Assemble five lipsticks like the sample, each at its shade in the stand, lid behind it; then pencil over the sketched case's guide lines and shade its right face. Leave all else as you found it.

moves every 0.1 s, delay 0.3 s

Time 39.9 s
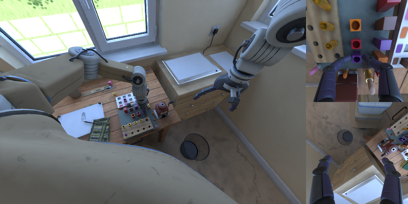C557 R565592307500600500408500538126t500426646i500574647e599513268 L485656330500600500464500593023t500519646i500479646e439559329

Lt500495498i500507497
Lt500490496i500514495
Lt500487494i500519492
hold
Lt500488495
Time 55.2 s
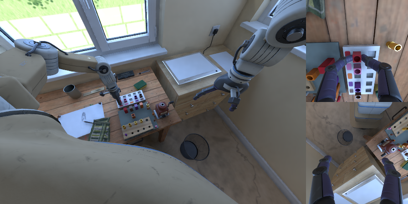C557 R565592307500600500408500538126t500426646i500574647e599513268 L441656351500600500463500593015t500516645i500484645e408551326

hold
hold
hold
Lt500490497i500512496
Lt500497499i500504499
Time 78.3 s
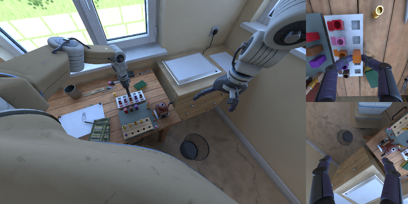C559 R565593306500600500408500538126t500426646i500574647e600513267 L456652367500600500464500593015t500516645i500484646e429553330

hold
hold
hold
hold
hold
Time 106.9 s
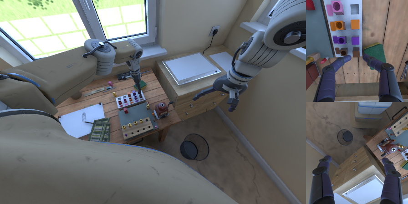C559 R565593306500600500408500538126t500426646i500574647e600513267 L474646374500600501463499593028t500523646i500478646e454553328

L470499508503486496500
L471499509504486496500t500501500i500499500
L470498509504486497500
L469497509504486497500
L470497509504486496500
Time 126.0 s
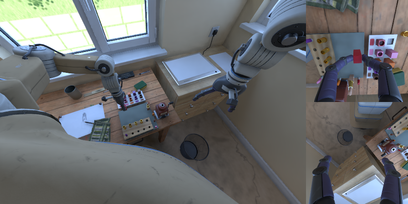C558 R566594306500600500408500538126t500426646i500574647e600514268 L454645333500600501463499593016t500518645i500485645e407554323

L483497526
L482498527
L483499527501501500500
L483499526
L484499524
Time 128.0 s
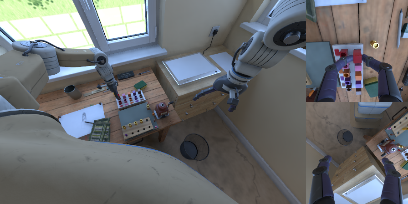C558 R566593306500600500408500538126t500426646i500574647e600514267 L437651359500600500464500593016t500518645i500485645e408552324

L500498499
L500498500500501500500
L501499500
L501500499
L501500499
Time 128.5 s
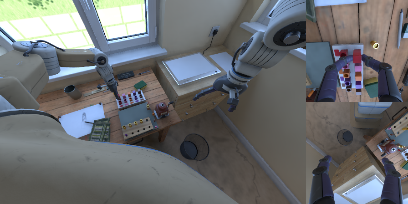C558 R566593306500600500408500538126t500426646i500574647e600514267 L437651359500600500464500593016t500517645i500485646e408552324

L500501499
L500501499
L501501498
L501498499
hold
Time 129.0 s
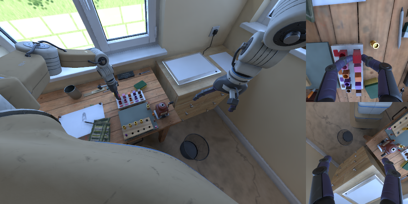C558 R566593306500600500408500538126t500426646i500574647e600514267 L437652360500600500465500594015t500517645i500484646e409553324

hold
hold
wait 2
L500497498
L500496498
L500495498
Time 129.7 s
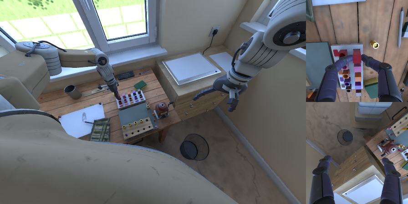C558 R566593306500600500408500538126t500426646i500574647e600514267 L438652360500600500465500594015t500516645i500484646e409553324

hold
L500499498
L500501498
L501503498
L501504499
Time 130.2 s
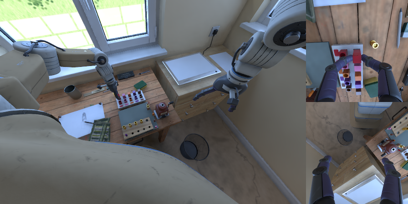C558 R566593306500600500408500538126t500426646i500574647e600514267 L437651360500600500464500593015t500517645i500484646e408552324

L501504499
L500503498
L500503498
L500503499
L500498498
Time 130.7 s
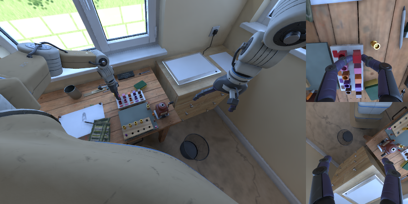C558 R566593306500600500408500538126t500426646i500574647e600514267 L438654360500600500465500594015t500517645i500484646e409553324

hold
hold
L501498499
hold
hold
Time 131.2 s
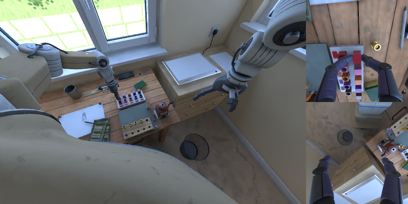C558 R566593306500600500408500538126t500426646i500574647e600514267 L437655360500600500465500593015t500516645i500484646e409554324

Lt500490496
Lt500495498i500508497
Lt500501500i500499500
Lt500502500i500498500
Lt500504500i500496500
hold
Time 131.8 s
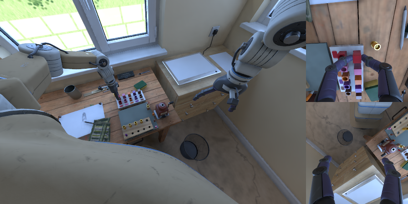C558 R566593306500600500408500538126t500426646i500574647e600514267 L437655360500600500465500594016t500517645i500484646e409554324

Lt500502500
Li500497500
Lt500501500
Lt500502501
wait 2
L501490498
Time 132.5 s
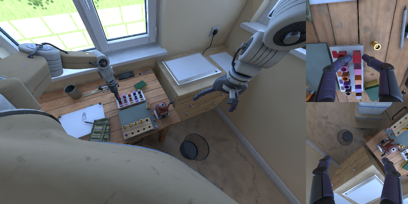C558 R566593306500600500408500538126t500426646i500574647e600514267 L437655359500600500465500594027t500522645i500478646e409554324

L501482499
L497480502500502501500
L493482506500504501500t500499500i500501500
L487488511500508500500t500495499i500506499
L481493516500511500500t500499500i500500501
L480498517500512500500t500497499i500505499
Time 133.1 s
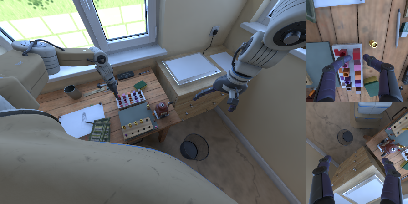C558 R566593306500600500408500538126t500426646i500574647e600514267 L437649360500600500466500594029t500523646i500478646e408551324

L482500516500512500500t500501500i500498500
L489503509500508500500i500499500
L497504502
L501505498
L500505498
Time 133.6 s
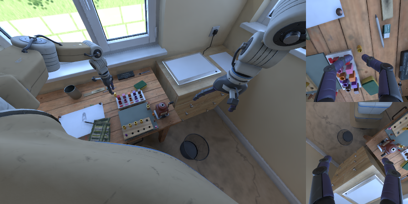C558 R566593306500600500408500538126t500426646i500574647e600514267 L429647368500600500482500598022t500520645i500481646e410549325

L500505499
L501504499
L501502498
hold
L501498498
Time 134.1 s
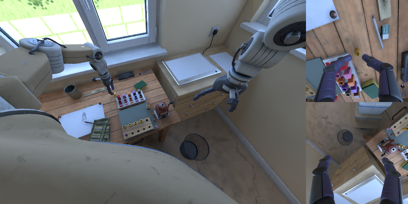C558 R566593306500600500408500538126t500426646i500574647e600514267 L427651370500600500487500599025t500521646i500480646e412551326

hold
hold
L500501498
L500504498
L501506498
L502506498
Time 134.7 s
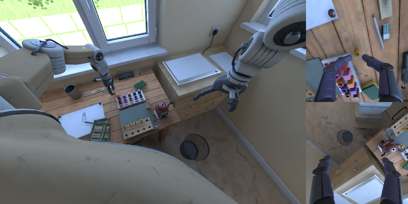C559 R566593306500600500408500538126t500426646i500574647e600514267 L427652370500600500487500599025t500521646i500480646e413552326

L502505498
L501505498
L500506498
L500505498
L501502498
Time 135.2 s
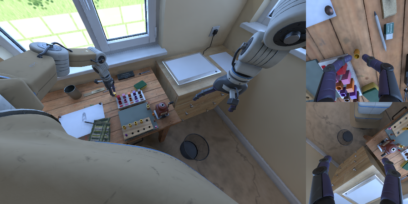C559 R566593306500600500408500538126t500426646i500574647e600514267 L427656370500600500487500599025t500521646i500480646e415555326

hold
L500498498
Lt500496500i500504500
hold
Li500505500
Lt500496500i500505500
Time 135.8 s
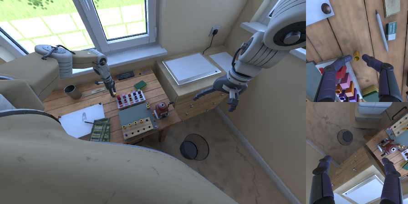C559 R566593306500600500408500538126t500426646i500574647e600514267 L427658370500600500487500599025t500521646i500480646e417557326

Li500505500
Lt500496500i500505500
Lt500501500i500501499
Lt500493497i500511495
Lt500486494i500521490
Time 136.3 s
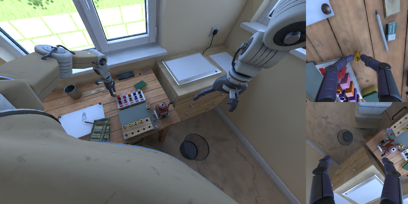C559 R566593306500600500408500538126t500426646i500574647e600514267 L427658370500600500487500599014t500515646i500485647e417557326

Lt500481491i500527486
hold
L501496497
L501489497
L501481498
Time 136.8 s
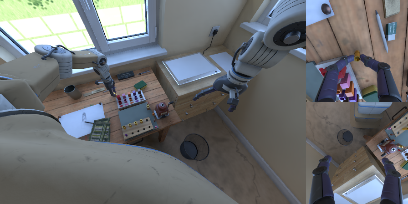C559 R566593306500600500408500538126t500426646i500574647e600514267 L427658370500600500487500599010t500514645i500488646e417557326

L500478498
L500478498
L500478498
L501478497
L502479495500499500500
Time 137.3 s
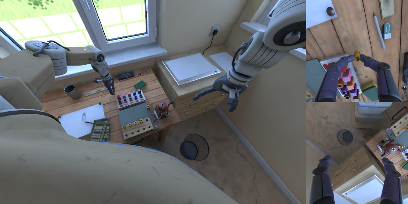C559 R566593306500600500408500538126t500426646i500574647e600514267 L427652370500600500487500599009t500513645i500488646e413552326

L505481492500498500500
L510486485500496500500
L515492477500493501500
L518497474500492500500
L518500474499492500500
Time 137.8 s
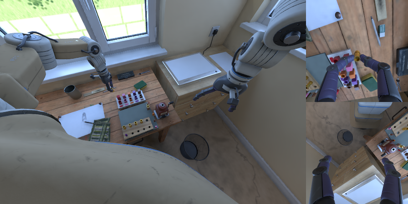C559 R566593306500600500408500538126t500426646i500574647e600514267 L428642368500600501485500599009t500513645i500488646e407546325

L518500475499492500500
L518501476500492500500
L515506478500493499500
L510510483499495499500
L506508490
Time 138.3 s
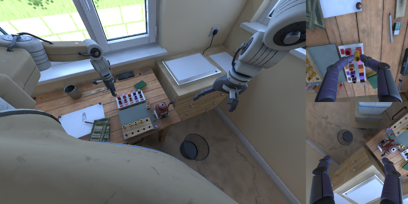C558 R566593306500600500408500538126t500426646i500574647e600514267 L437641356499600501471499596009t500513645i500488646e403547323

L502503496
L500501498
L499501499
L500501499e504498502
L500501498
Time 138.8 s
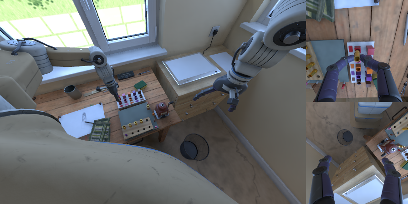C558 R566593306500600500408500538126t500426646i500574647e600514267 L442645349500600500464500593009t500513645i500488646e403550322

L501501499
L500502499
L500500499
hold
hold
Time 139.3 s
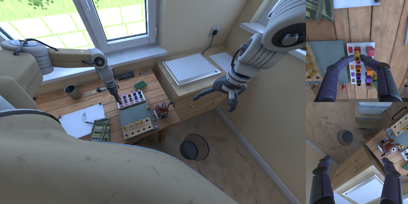C558 R566594306500600500408500538126t500426646i500574647e600514267 L442647349500600500464500593009t500513645i500488646e404550322

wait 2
L501499499
L501500499
L501501499
L500502498
L500502498
L501502498
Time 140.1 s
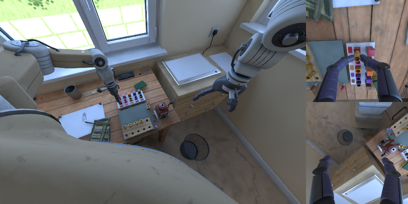C558 R566594306500600500408500538126t500426646i500574647e600514267 L442648350500600500464500593009t500513645i500488646e404551323

L501502499
L500498499
hold
hold
L501498498
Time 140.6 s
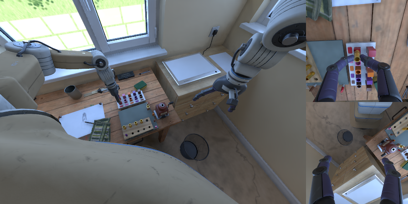C558 R566594306500600500408500538126t500426646i500574647e600514268 L442649350500600500464500593009t500513645i500488646e405552323

hold
hold
hold
L500497499
L500495499
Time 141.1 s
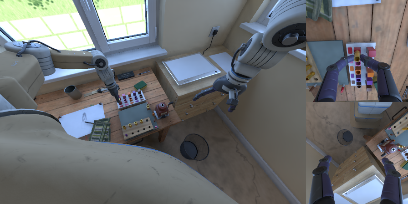C558 R566594306500600500408500538126t500426646i500574647e600514267 L442649349500600500464500593009t500513645i500488646e404551323

hold
hold
L501500499
L500503499
L500504499
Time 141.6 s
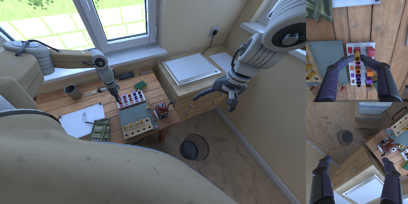C558 R566594306500600500408500538126t500426646i500574647e600514267 L442648350500600500464500593009t500513645i500488646e404551323

L500504499
L500505498
L500506498
L500506498
L500497499
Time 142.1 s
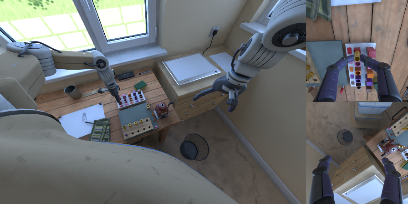C558 R566594306500600500408500538126t500426646i500574647e600514267 L442650350500600500464500593009t500513645i500488645e405552323

hold
hold
hold
hold
hold
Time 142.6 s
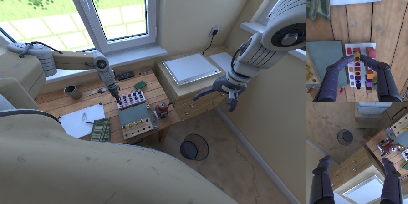C558 R566594306500600500408500538126t500426646i500574647e600514267 L442651350500600500464500593009t500513645i500488646e405552323

hold
L500500498
hold
L501501498
L501501499
L501500499
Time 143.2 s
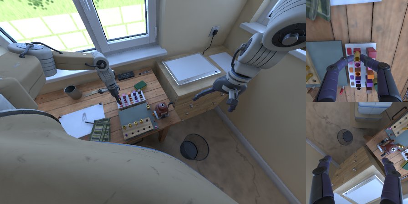C558 R566594306500600500408500538126t500426646i500574647e600514267 L442651350500600500464500593009t500513645i500488646e405552323

L501501499
L500502498
L500502498
L501498499
hold
